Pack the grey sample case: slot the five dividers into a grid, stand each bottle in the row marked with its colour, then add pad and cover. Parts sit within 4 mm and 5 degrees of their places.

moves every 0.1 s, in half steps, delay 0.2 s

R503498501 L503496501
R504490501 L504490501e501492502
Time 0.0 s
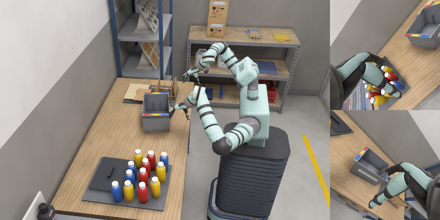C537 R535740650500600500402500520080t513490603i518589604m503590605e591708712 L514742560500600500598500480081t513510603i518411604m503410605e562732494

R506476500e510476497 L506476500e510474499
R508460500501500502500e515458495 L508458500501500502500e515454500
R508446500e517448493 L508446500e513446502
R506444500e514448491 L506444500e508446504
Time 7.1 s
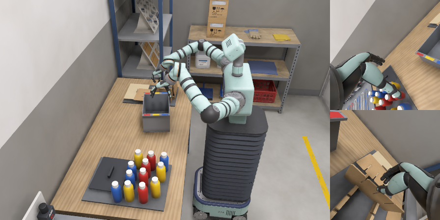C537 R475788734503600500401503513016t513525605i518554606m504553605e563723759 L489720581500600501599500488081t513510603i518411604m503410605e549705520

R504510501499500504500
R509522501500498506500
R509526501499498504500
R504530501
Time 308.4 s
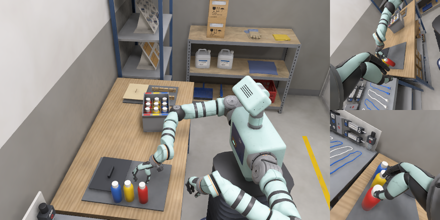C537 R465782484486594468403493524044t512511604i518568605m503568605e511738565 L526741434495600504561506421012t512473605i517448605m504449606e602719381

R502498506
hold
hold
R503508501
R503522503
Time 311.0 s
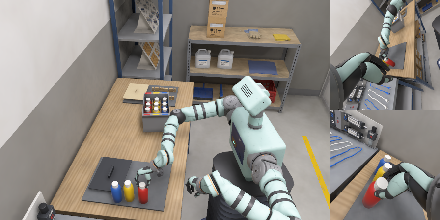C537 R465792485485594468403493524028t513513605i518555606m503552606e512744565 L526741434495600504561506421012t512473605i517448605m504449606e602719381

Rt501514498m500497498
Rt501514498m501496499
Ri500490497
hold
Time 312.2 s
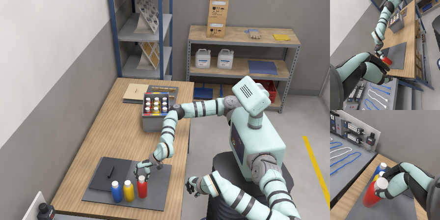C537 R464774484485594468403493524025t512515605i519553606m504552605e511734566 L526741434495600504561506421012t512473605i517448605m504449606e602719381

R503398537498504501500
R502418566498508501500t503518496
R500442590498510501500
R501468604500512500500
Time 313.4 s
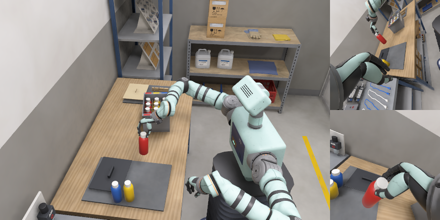C537 R465749539477592469411492544024t512515604i519552606m503552605e523719612 L526741434495600504561506421012t512473605i517448605m504449606e602719381

R501496613497514499500
R503496612498514501500
R503496610501514502500
R503496610500514500500
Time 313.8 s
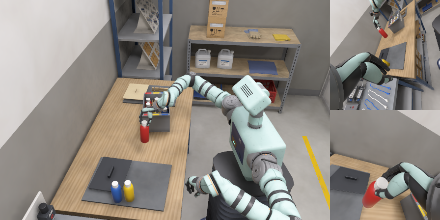C537 R465750567473592471416493554024t512515604i519552606m503552605e537719627 L525741434495600504561506421012t512473605i517448605m504449606e602719381

R503496610498512501500
R504496608498512501500
R504496610500514500500
R503496610500514500500t504518496i498487495
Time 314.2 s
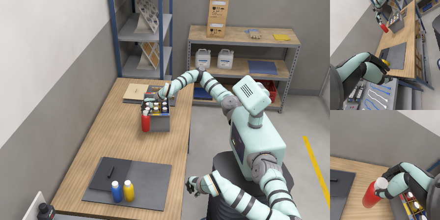C537 R465750591470591472421493561024t512515604i519552606m503552605e551716637 L526741434495600504561506421012t512473605i517448605m504449606e602719381

R502496608498512501500
R502494608499512503500
R504494608499514503500
R504496608500514500500
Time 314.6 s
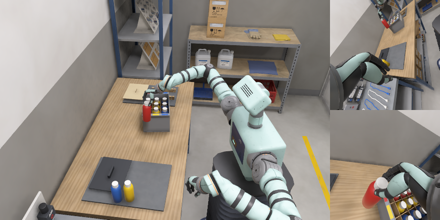C537 R465750615467591474428493569024t514515605i518552606m503551605e563713642 L526741435495600504561506421012t512473605i517448605m504449606e602719381

R502496602500512500500
R503496579501510502500
R504496553501508502500t501519496
R504494526
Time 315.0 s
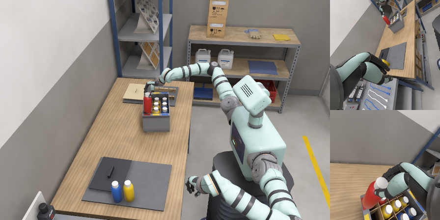C537 R465750635465591476433494574024t514515605i518552606m503551605e569711643 L526741435495600504561506421012t512473605i517448605m504449606e602719381

R502494508
hold
hold
hold
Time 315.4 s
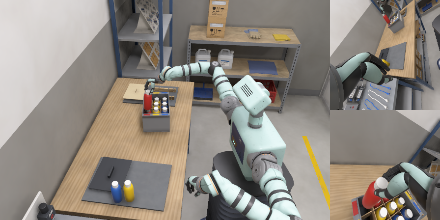C537 R465750637464591477434493575024t514515605i518552606m503551605e570711643 L526741435495600504561506421012t512473605i517448605m504449606e602719381

R504496499
R505496496
R505496494
Rt500518496
hold
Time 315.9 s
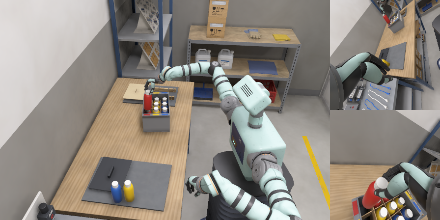C537 R465750636464591477434493575024t514515605i518552606m503551605e570711643 L526741435495600503561506421012t512473605i517448605m504449606e602719381

hold
R505504503
R506514505
R505526503498500501500
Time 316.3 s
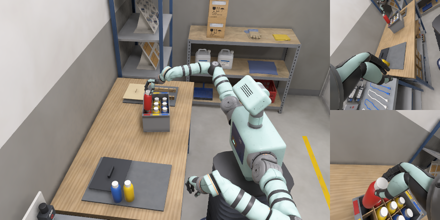C537 R465750636464591477434493575024t512514604i518552606m503551605e570711643 L526741435495600503561506421012t512473605i517448605m504449606e602719381

R502534499
R498534492
R492532488
R492528488
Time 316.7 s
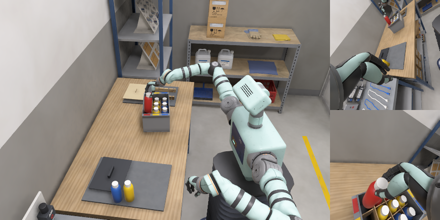C537 R465757637464590476434494575024t512514604i518552606m503551605e569712643 L526741435495600503561506421012t512473605i517448605m504449606e602719381

R495524489
R498522492
R501522497t503519497i499488496
R503528497503500497500
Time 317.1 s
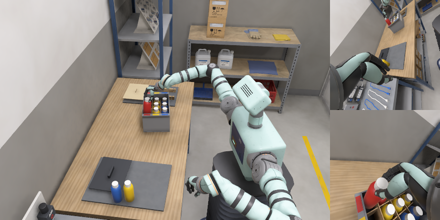C537 R463764635464590476434494575024t512514604i518552606m503551605e566715643 L525741435495600504561506421012t512473605i517448605m504449606e602719381

R503532495507500496500
R501542496508500493500
R498550494508500493500
R499556496507500496500e475520495
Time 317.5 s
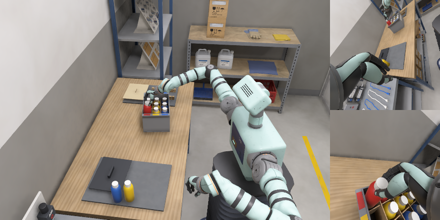C537 R463772634467592479434493575024t513514605i518553606m503551605e563718643 L526741435495600503561506421012t512473605i517448605m504449606e602719381

R502556499
R504552499
R504546501
R504534499
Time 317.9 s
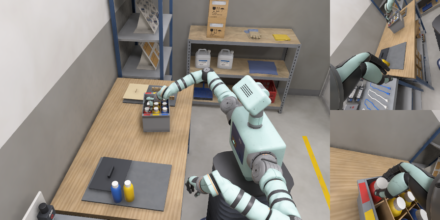C537 R462787634470594483434492575024t513515605i518553606m503551605e559723642 L525741435495600504561506421012t512473605i517448605m504449606e602719381

R504522499
hold
R502498499
hold
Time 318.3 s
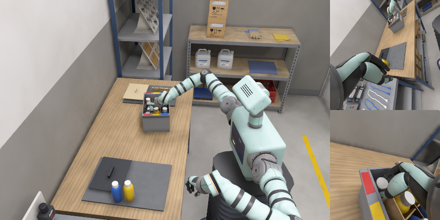C537 R462793634470594483434492575024t513515605i518553606m503551605e558726642 L526741435495600503561506421012t512473605i517448605m504449606e602719381

hold
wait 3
R503494501
hold
hold
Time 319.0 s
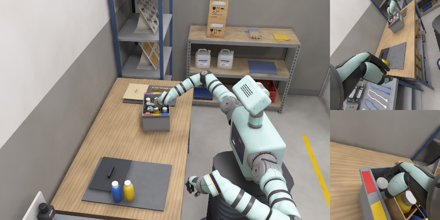C537 R462793634470594483434492575024t513515605i518553606m503551605e558726642 L526741435495600503561506421012t512473605i517448605m504449606e602719381

hold
R502496499t500510498i500494498m500497499
Rt500499500i500499500m500499500
Ri500501500m500501500
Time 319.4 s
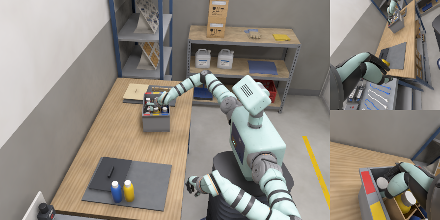C537 R462793634470594483434492575025t513514605i518553606m503552605e558726642 L526741435495600503561506421012t512473605i517448605m504449606e602719381

Rt500499500i500502500m500502500
Rt500499500i500502500m500503500
Rt500498500i500503500m500503500
Rt500497500i499509499m500509500
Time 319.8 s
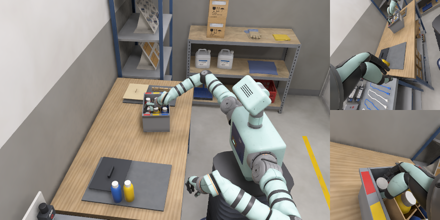C537 R462793634469594483434492575029t513512605i518555606m503554606e558726642 L526741435495600504561506421012t512473605i517448605m504449606e602719381

Rt500501500i499509499
Rt500504500i499506499
Rt500506500i500501500
hold
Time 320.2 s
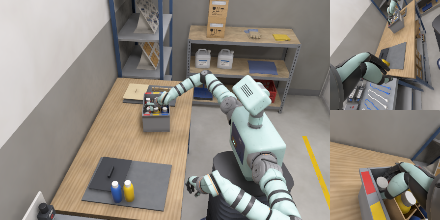C537 R462793634469594483434492575037t513513605i517563605m503562606e558726642 L526741434495600504561506421012t512473605i517448605m504449606e602719381

Ri501499500m500501499
hold
Rt500501499
Ri500499500
R502488499t500501499
R502470499
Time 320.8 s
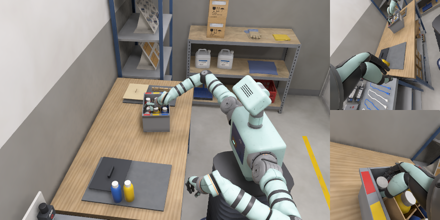C537 R462793634469594483434492575034t513516604i518562605m503563605e558726642 L526741434495600504561506421012t512473605i517448605m504449606e602719381

R502448499t500501500m500499501
R502428499
R503420489502498499500t500495500i500506500m500505500
R500422466504492499500m500505500
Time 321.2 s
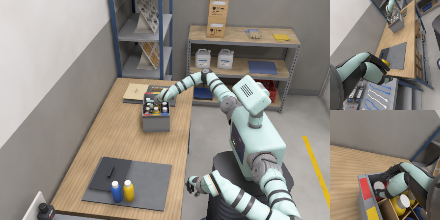C537 R462783634469594483434492575032t513517604i518561605m503563605e560722642 L526741435495600503561506421012t512473605i517448605m504449606e602719381

R494442439506484500500
R491472411509478501500
R490492394511474501500
R489498390513472500500
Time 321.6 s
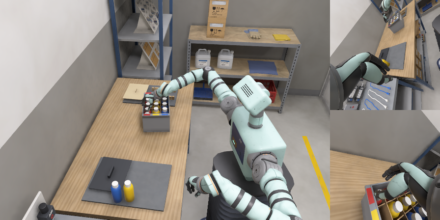C537 R461771621471594484426488567042t513512604i518567605m503567605e559720642 L526741434495600503561506421012t512473605i517448605m504449606e602719381

R489498390511472503500e451514477
R490496392511472503500e451514475
R492496392511472501500
R491496390511472501500
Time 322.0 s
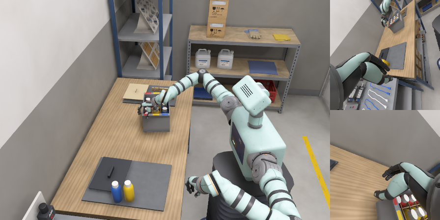C537 R458772594473596488413482546043t513512604i518567605m503567605e549723637 L526741434495600503561506421012t512473605i517448605m504449606e602719381

R491496390511474501500
R492496392511474503500
R490496392511472503500
R489496390511472501500e442510440
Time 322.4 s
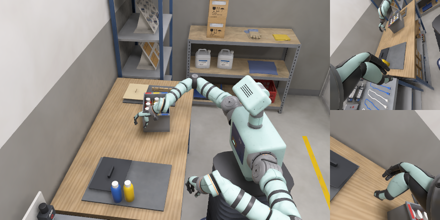C537 R455771570475596492406477526043t513512604i518567605m503567605e536728629 L526741434495600503561506421012t512473605i517448605m504449606e602719381

R492498392511472501500
R492498392511472503500
R492498392511472503500
R492496394511472501500
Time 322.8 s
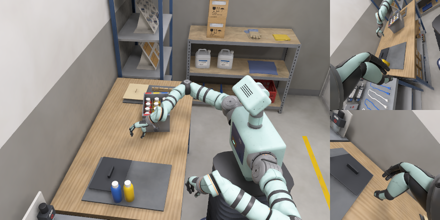C537 R453771546475597495403476503043t513512604i518567605m503567605e524731615 L526741434495600503561506421012t512473605i517448605m504449606e602719381

R490496394511474501500
R490496392511474503500
R492496392509472503500e470500415
R492496394509472503500
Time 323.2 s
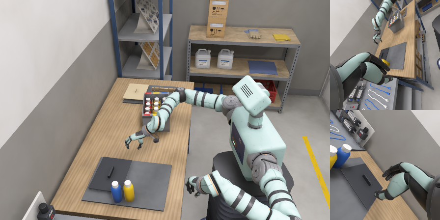C537 R450771522476597499405476481043t513512604i518567605m503567605e515733598 L526741434495600503561506421012t512473605i517448605m504449606e602719381

R490496394511472503500
R490496394511472501500
R492508400509474501500
R493524408508476504500
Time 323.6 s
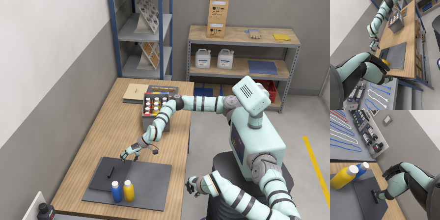C537 R447772498475597503411478459043t513512604i518567605m503567605e511733577 L526741434495600503561506421012t512473605i517448605m504449606e602719381

R494538433505482503500
R496542468503490501500
R500534494
hold
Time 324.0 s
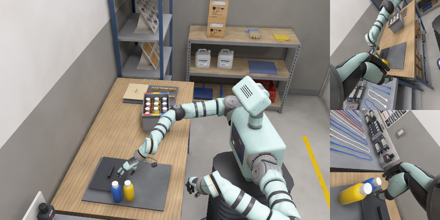C537 R446780485474596504417480449043t513511604i518567605m503567605e511737562 L526741434495600504561506421012t512473605i517448605m504449606e602719381

hold
R501496504
hold
R503504501
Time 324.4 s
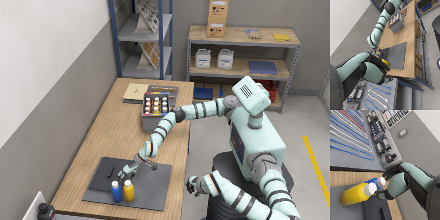C537 R446781486474596504417479449043t513511604i518567605m503567605e512738562 L526741434495600504561506421012t512473605i517448605m504449606e602719381

R501516502e502504493
R501526504
R503528503
R503530503
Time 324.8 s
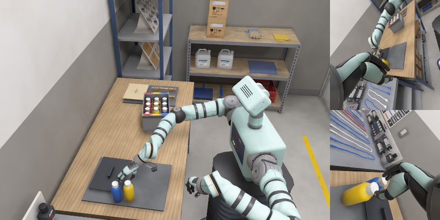C537 R446786486474596504417479449043t513511604i518567605m503567605e512739562 L526741434495600504561506421012t512473605i517448605m504449606e602719381

R503528503
R503518503
hold
hold
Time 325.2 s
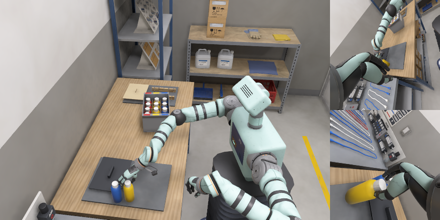C537 R446791486474596504417479449043t513511604i518567605m503567605e512743561 L526741434495600504561506421012t512473605i517448605m504449606e602719381

Rt500503500i500497500m500497500
Rt500505500i500495500m500495500
Rt500505500i500495500m500495500
Rt500505500i500495500m500495500
Rt500499500i500495500m500495500
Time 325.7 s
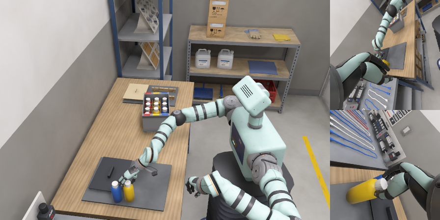C537 R446791486474596504417479449037t513514604i518564605m503564605e512743561 L526741434495600504561506421012t512473605i517448605m504449606e602719381

Ri500495500m500495500
Rt500497500i500495500m500495500
Ri500495500m500495500
Ri500495500m500495500
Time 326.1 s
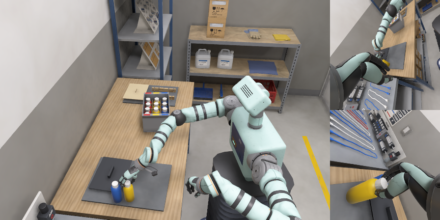C537 R446791486474596504417479449031t513514604i518557605m503557605e512743561 L526741434495600504561506421012t512473605i517448605m504449606e602719381

Ri500499500m500495500
Ri500501500m500494500
R503498503t500505500i500497499m500499499
Rt501511499i500493498m500498498
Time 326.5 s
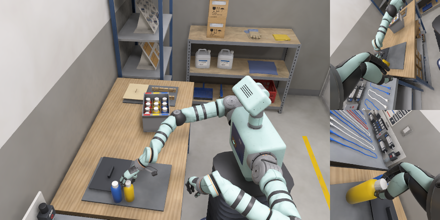C537 R446791486474596504417479449028t513512604i518555605m503552606e512743561 L526741434495600504561506421012t512473605i517448605m504449606e602719381

Rt501516498i499490498m500497498
Rt501516497i499491497m500495498
Rt501512498i499493498m501496498
Rt501511498
hold
Ri500492498
hold
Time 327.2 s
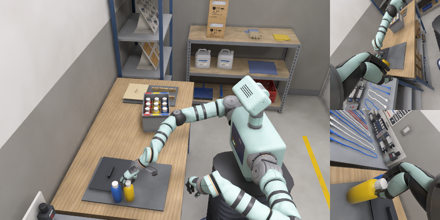C537 R446791486474596504417479449026t512515604i517554605m504553605e512743561 L526741434495600504561506421012t512473605i517448605m504449606e602719381

hold
R501498504
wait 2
R501480504
R501458504
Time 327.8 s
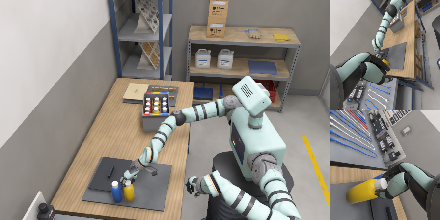C537 R446791486474596504417479449026t512515604i518554605m504553605e512743561 L526741434495600504561506421012t512473605i517448605m504449606e602719381

R503432503t501512498
R505412503t501514498i499491497
R505396503t501516497i499490496m500495498e496444501
R504388505e498438501
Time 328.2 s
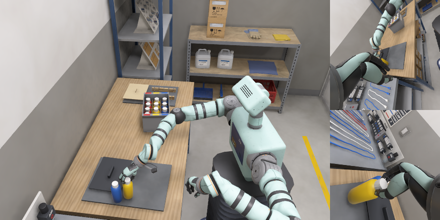C537 R446779486474596504417479449025t513515604i518554605m504553605e511737563 L525741434495600504561506421012t512473605i517448605m504449606e602719381

R506390519500502500500t501517497e499442511
R512398538i500490497
R516420566499504503500
R522446592499506503500
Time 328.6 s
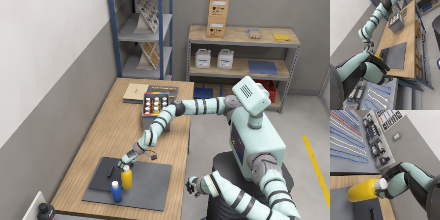C537 R447759489473596504416479450025t513515604i517553605m504553605e511724567 L526741434495600504561506421012t512473605i517448605m504449606e602719381

R524470606499508503500
R526488611498508501500
R526496611498508501500
R527498609498508501500
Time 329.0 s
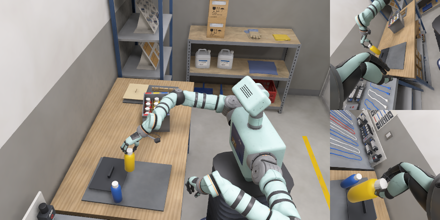C537 R451749508471596504415476454025t513515605i518553605m504553605e513721589 L526741434495600504561506421012t512473605i517448605m504449606e602719381

R528498611499508503500e540494595
R526500611499508503500e547492590
R526500611500508500500
R526500611500508500500
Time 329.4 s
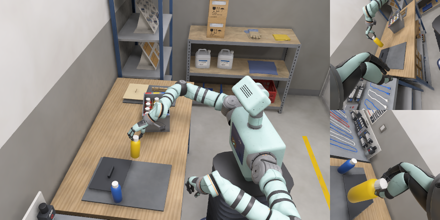C537 R457749534469595504413473460025t513515605i518553605m504553605e522720610 L525741434495600504561506421012t512473605i517448605m504449606e602719381

R526498611498508501500
R526498611498508501500
R528498611499506503500
R527498609499506503500
